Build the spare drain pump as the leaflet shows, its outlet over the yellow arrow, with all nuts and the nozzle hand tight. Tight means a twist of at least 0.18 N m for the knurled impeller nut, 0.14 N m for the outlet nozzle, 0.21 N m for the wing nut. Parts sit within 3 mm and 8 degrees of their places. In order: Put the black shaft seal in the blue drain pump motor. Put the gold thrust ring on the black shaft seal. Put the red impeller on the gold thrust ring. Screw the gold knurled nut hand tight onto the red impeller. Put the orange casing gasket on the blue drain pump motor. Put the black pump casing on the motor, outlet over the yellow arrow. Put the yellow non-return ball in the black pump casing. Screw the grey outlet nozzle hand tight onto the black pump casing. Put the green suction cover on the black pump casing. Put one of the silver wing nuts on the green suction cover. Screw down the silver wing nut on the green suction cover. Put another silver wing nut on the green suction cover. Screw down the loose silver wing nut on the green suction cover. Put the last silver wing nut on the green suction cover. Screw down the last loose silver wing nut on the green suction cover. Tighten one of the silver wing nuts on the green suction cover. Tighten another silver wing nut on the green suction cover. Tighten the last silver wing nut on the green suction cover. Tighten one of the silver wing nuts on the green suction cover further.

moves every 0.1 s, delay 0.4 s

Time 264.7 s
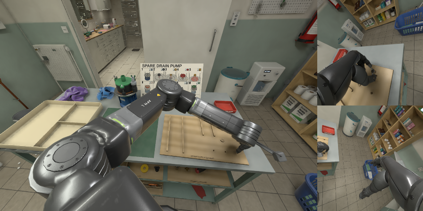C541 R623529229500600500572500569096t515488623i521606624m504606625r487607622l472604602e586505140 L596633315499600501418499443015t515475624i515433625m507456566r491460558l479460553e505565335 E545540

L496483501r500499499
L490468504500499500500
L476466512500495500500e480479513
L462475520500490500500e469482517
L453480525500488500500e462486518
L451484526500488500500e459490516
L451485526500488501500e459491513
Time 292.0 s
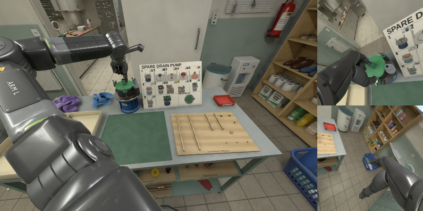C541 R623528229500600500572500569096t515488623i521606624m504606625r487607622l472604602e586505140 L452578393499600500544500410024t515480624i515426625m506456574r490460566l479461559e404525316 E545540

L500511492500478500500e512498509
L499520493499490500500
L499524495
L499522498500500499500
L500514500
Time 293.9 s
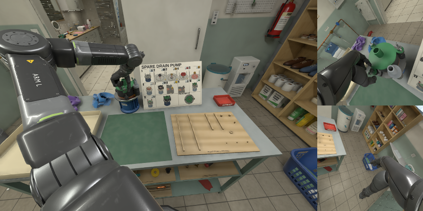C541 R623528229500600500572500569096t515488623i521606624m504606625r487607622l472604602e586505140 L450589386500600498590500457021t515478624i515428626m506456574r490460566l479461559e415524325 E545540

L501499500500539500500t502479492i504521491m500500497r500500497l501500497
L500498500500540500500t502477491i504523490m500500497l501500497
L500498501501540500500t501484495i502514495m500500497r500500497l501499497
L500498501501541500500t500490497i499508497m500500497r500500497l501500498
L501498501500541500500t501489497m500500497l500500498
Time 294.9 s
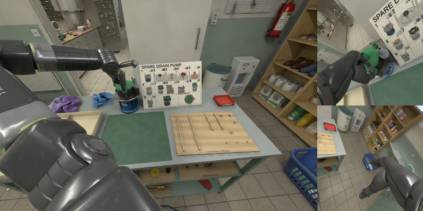C541 R623528229500600500572500569096t515488623i521606624m504606625r487607622l472604602e586505140 L449590386499600499499499400003t518467624i516442624m506456568r490460560l479461554e399520304 E545540

L501498502500538500500t497475490i505524489m500499498r499499499l500499499
L501499502500540500500t496475489i505525488m500499498
L501499502500541500500r500499499l500499499
L501499502499541500500t494476490i505525489r500499499
L502499502499541500500t492478491i504524489
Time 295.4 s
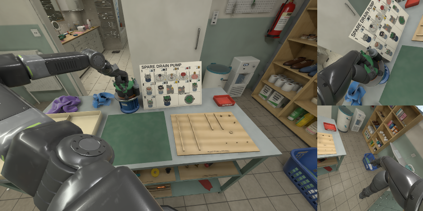C541 R623528229500600500572500569096t515488623i521606624m504606625r487607622l472604602e586505140 L449590387498600501441500419002t521465623i516442624m506456564r490459557l479459552e393530303 E545540

L502499502499542500500t491479492i504524490r500498499
L502499501499536500500t490480492i504523490
L502499500499525500500t489482493i503522491
L502499500499517501500t487483494i502521492
L502499500499515501500t486485494i504520492
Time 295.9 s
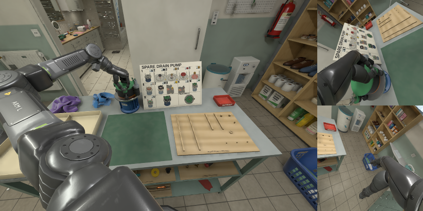C541 R623528229500600500572500569096t515488623i521606624m504606625r487607622l472604602e587505140 L450590387500600502402500480001t523464623i517441625m506455562r490458556l478458551e396544313 E545540

L501499500500498500500t485486495i503519493
Li504520492
Lt486484494
hold
hold
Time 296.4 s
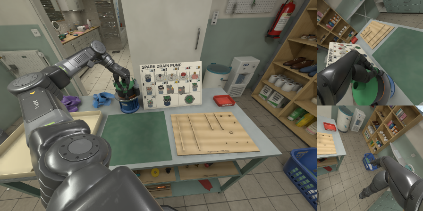C541 R623528229500600500572500569096t515488623i521606624m504606625r487607622l472604602e587505140 L450590387500600502401500516001t524464624i516442625m506455562r490457556l478458551e403550323 E545540

L501500500t492488496i501516494
Lt495495499i500506498
Lt499500500i500499500
Lt500501500
Lt499502500i501498500
Lt498503500i500498500
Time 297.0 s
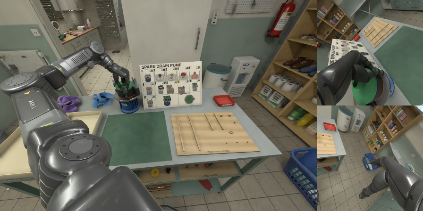C541 R623528229500600500572500569096t515488623i521606624m504606625r487607622l472604602e587505140 L450590387500600503400500509002t523465624i517441626m506455562r490457556l478458551e402549321 E545540

Lt497506500i500495500m500500501r500501501l500500501
Lt492514501i499488500m500501505r500502504l500501504
Lt489518500i498484499m500502507r500501503l500501503
Lt489517499i498488499m500501508r500502506l501502505
Lt496505500i499497500m500500506r500501504l500500503
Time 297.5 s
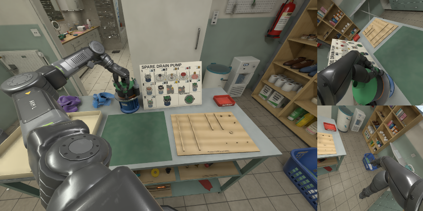C541 R623528229500600500572500569096t515488623i521606624m504606625r487607622l472604602e587505140 L450590387500600503400500509004t525466624i517439626m506455562r490457556l478458551e402549321 E545540

Lt500498500m500500505r500500504l500500503
Lr500500502l500500502
Lt501497500r500500502
L502497500i500501500r500500502
L501484501r500500502l500500501
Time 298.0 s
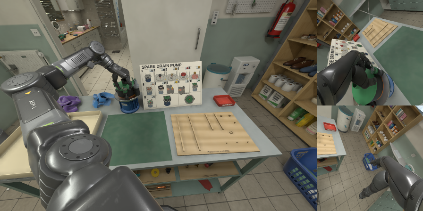C541 R623528229500600500572500569096t515488623i521606624m504606625r487607622l472604602e587505140 L450590387500600502400500510031t513485624i515423625m506457571r490459562l478460556e402549321 E545540

L499470502500499500500
L498471504500489500500r500501501
L497481506500476500500l501501501
L495490506500468500500
L495495504500465500500
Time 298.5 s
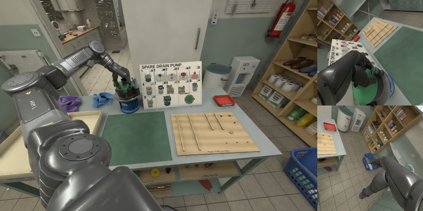C541 R623528229500600500572500569096t515488623i521606624m504606625r487607622l472604602e587505140 L450587387500600502400500510025t515481624i515426625m506457574r490459565l478460558e402549321 E545540

L495497505500464500500
L495498506500463500500
L495498507500463500500e491487482
L495498507500463500500
L495499507501464500500
